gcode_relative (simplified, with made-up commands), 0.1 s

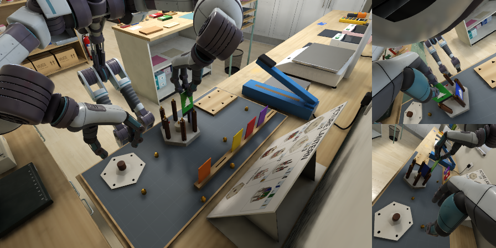R 742 -326 214, 0 0 -100, 17 99 0, 62, tips 21 17 153, 30 99 155, 5 99 155. L 721 -35 241, -11 -1 -99, 99 3 -11, 0, tips 22 -47 153, 30 -65 154, 6 -65 154. Base. Camera 1161 -437 610, -57 49 -66, 70 71 -7

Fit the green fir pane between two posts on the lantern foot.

T1 G91 G1 X0.0 Y0.0 Z0.0 A0.0 B0.0 C0.0 S62.0
T2 G91 G1 X0.1 Y0.1 Z-1.8
